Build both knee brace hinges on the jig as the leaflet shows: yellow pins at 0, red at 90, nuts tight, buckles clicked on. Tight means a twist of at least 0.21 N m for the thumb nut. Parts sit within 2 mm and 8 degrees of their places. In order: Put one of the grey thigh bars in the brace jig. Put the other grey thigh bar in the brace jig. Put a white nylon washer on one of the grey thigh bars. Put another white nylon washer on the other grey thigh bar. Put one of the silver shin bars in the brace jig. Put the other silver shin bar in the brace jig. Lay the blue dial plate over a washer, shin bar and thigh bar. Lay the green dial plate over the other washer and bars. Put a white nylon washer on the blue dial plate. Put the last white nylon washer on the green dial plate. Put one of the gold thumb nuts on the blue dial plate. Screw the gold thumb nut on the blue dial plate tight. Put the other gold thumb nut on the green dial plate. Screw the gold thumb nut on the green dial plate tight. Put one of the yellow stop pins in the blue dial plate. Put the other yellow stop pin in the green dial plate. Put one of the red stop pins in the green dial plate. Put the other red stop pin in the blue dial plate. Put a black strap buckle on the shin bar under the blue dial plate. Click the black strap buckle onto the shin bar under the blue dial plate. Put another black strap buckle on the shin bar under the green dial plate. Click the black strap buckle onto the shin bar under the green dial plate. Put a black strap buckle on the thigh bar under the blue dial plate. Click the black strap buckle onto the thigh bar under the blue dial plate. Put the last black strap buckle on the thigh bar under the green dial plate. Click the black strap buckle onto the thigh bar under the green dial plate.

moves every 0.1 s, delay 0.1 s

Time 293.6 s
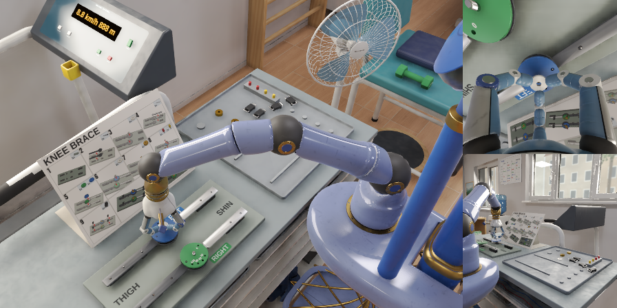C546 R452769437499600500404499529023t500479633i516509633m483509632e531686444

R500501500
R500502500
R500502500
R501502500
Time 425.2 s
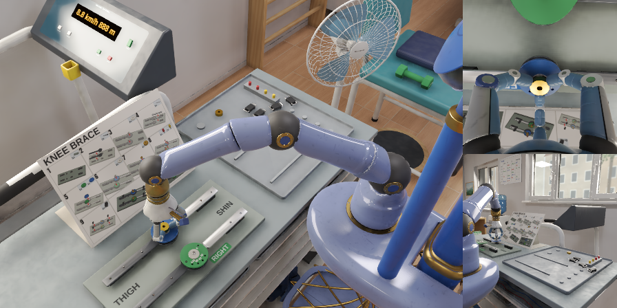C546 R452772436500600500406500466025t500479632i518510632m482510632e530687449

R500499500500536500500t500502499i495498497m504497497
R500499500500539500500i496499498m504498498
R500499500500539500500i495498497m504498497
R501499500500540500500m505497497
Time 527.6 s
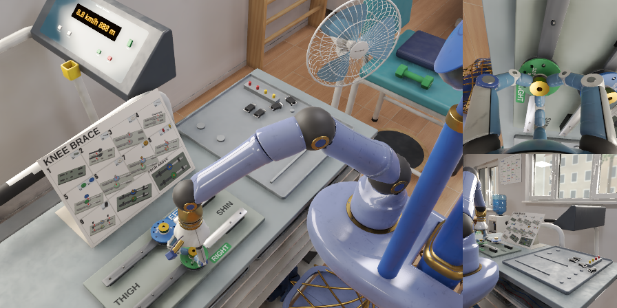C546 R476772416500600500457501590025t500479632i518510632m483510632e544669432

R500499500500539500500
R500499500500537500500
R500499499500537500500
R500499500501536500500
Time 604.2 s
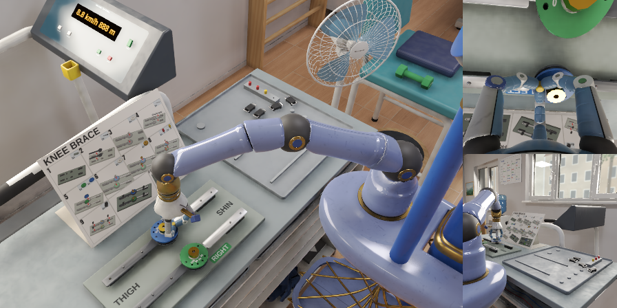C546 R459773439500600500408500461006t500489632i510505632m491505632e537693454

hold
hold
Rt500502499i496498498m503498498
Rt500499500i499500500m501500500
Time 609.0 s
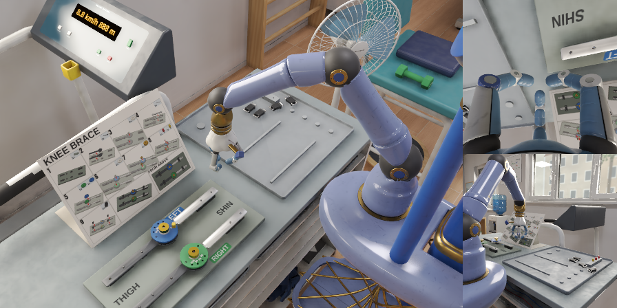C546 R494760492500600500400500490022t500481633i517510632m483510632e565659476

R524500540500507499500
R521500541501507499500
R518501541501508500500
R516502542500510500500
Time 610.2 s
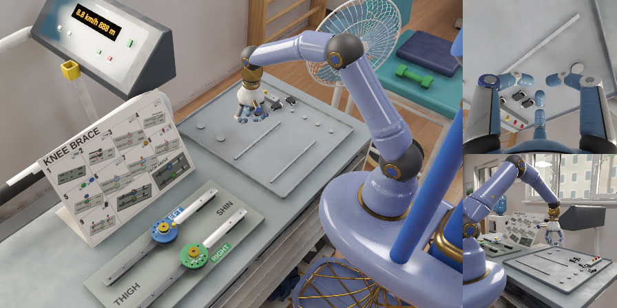C546 R517763547500600499405500531022t500481633i517510632m483510632e571664498

R513502542500510500500
R514503544500510500500
R514504545501510500500
R514503544501510500500
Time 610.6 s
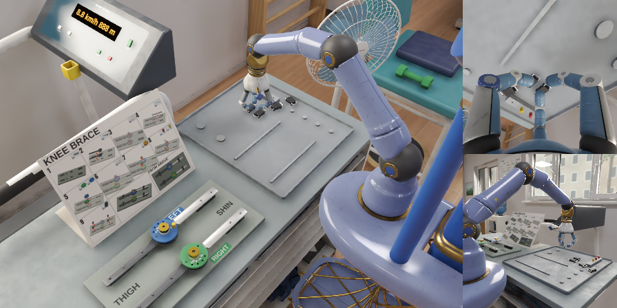C546 R523764565500600499411501545022t500481633i517510632m483510632e571671507

R513503543501510500500
R513503541501510501500
R512504537501509501500
R512506534501507500500
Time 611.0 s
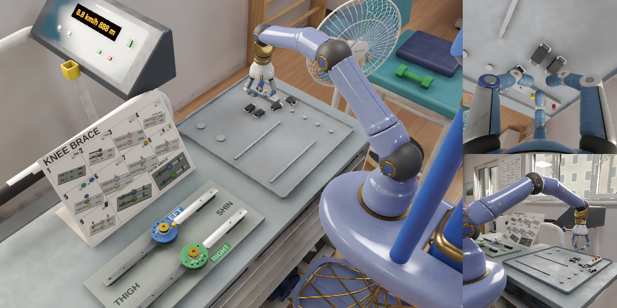C546 R528765584500600500419500558022t500481633i517510632m483510632e571681518

R509509528501505500500
R507512522
R505513518
R504513516
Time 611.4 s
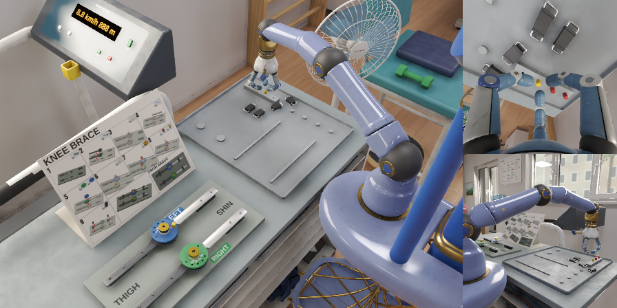C546 R533769597500600500423500564022t500481633i517510632m483510632e572693526

R502510511
R502506507
R501503504
hold
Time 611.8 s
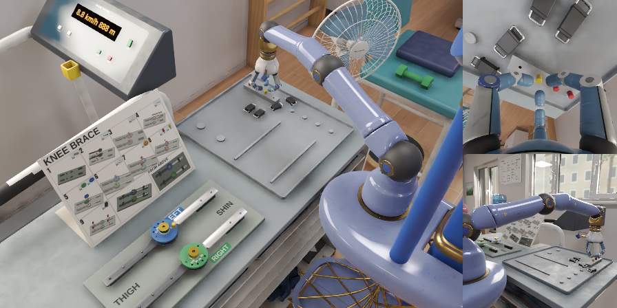C546 R534773602500600500423500564022t500481633i517510632m483510632e573702530

hold
hold
hold
hold
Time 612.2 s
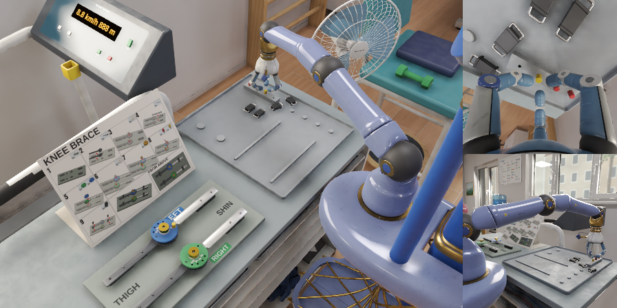C546 R534774602500600500423500564022t500481633i517510632m483510632e573703530

hold
R501502500
R501504500
R501505500
R501505499
R501505499t500501499i499500500
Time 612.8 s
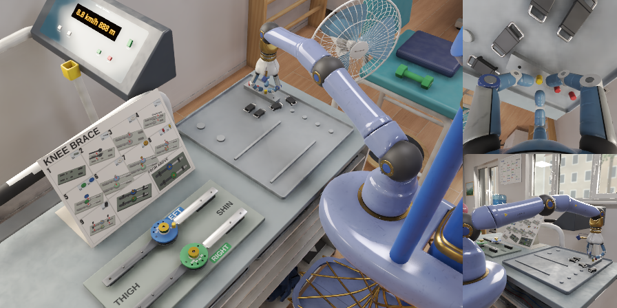C546 R534775602500600500423500564022t500481633i517510632m483510632e573703530

R500505500
R500506500t500501500
R501506501
R501505500
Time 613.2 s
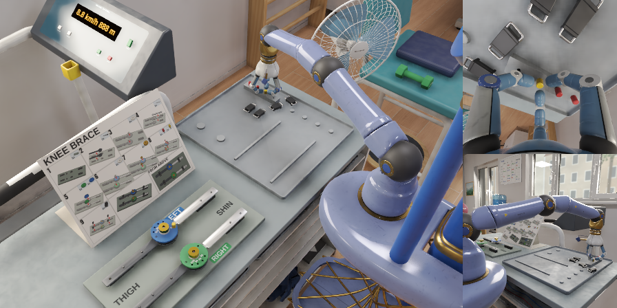C546 R534778602500600500423500564022t500481632i516510632m483510632e573703531

R500503500
hold
hold
hold
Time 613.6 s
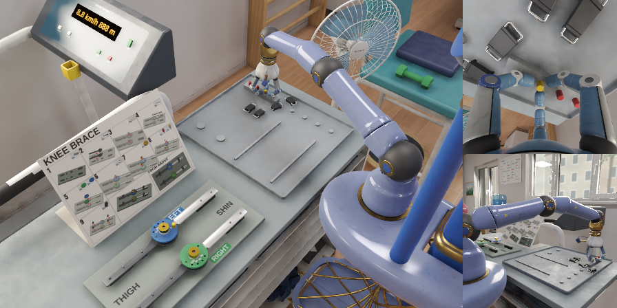C546 R535779602500600500423500564021t500482633i516510632m483510632e573704531

Ri499499500m501500500
R499500500t500503498i496498498m503498498
Rt500501500i500499500m500499500
Rt500502499i497498499m503498499
Rt500501501i499499501m500500501
Rt500504501i497498501m503498501
Rt500504501i497498501m503498501
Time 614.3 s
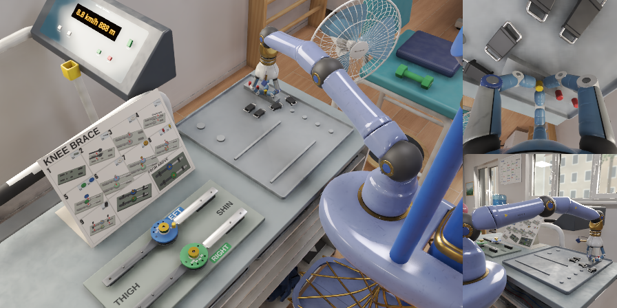C546 R534779602500600500423500564016t500484632i513507632m486508632e573704531

Rt500505500i496498500m504498500
Rt500505500i495498500m504498500
Rt500501499i499499499m501500499
Rt500502498i496498497m504498497
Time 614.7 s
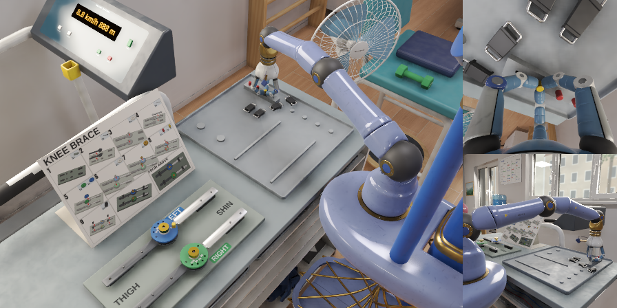C546 R534779602500600500423500564008t500489634i510506634m488507633e573704531

Rt500504496i494496494m506496495
Rt500505496i493496494m507496495
R500499500
Ri494497496
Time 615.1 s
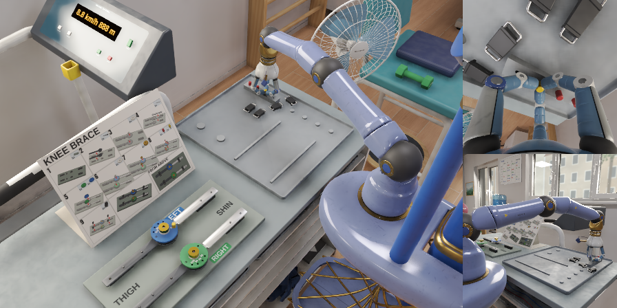C546 R534779602500600500423500564007t500489632i510505632m489506632e573704531

hold
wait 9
R500498500
R501497500
R501495500
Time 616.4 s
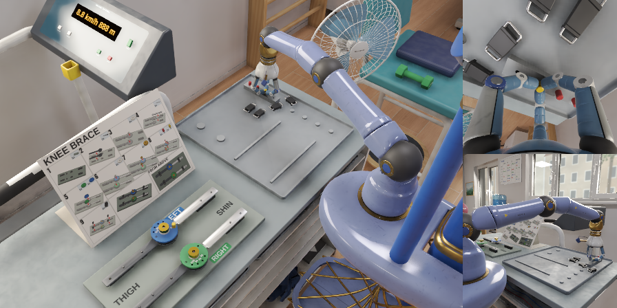C546 R534779602500600500423500564007t500489632i510505632m489506632e573704531

R501494500
R500494500
R500494500
R500494500
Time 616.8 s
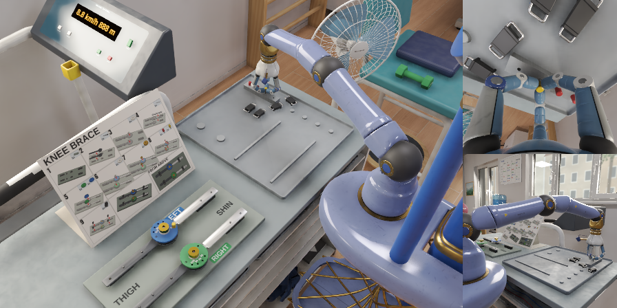C546 R535777602500600500423500564007t500489632i510505632m489506632e573703531

R500494500
R500494500
R500494500
R500494500
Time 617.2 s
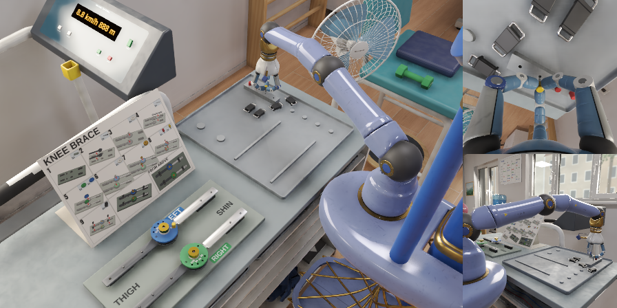C546 R534774602500600501423500564007t500489632i510505632m489506632e573702530

R500494500
R500495500
R500496500
hold
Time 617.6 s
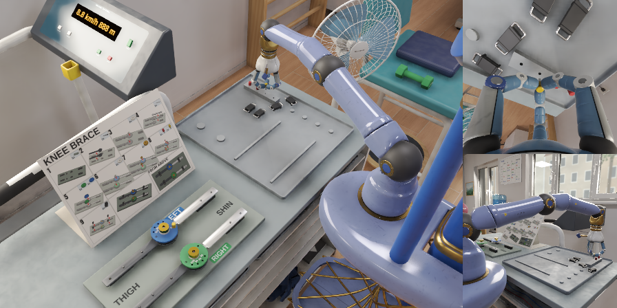C546 R534772602500600501423500564007t500489632i510505632m489506632e573702530

R500499500
hold
hold
R499496496
R499493492
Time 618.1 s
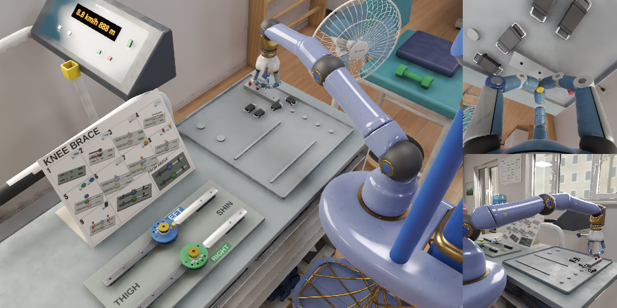C546 R534771602500600500423500564007t500489632i510505632m489506632e573702530

R498490486
R498488480
R496488474499497500500
R495489470499494500500
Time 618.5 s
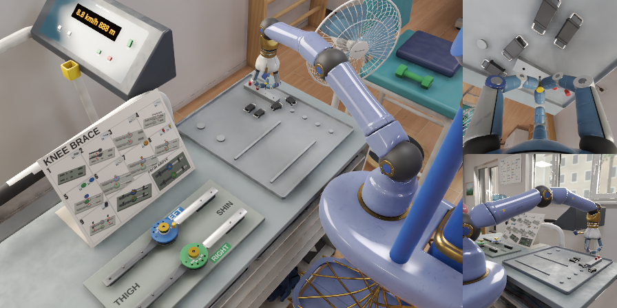C546 R534767597500600501423499564007t500489632i510505632m489506632e573691526

R493491465500490500500
R491493460500487500500
R490495458499486499500
R489496458499485499500
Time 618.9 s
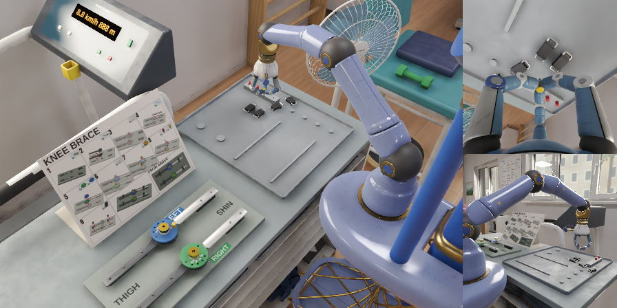C546 R531764582499600501415499553007t500489632i510505632m489506632e573677516

R490497457499485500500m506495496
R492497457499485500500
R491497458499485499500
R490498458500485499500e500485477
